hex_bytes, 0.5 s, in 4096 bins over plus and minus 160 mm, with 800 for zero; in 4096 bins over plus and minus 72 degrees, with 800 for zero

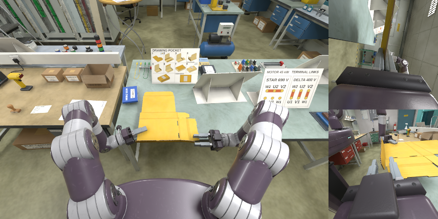R 163 637 328, -100 0 -1, -1 -10 99, 34. L -110 666 407, 91 0 42, 0 -100 0, 7. Base. Head 0 50. Camera 828, 0 77 64, 100 0 0

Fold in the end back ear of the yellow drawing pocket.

8028077E17FF8047F8A297FF800804800800800FF1800800800800800
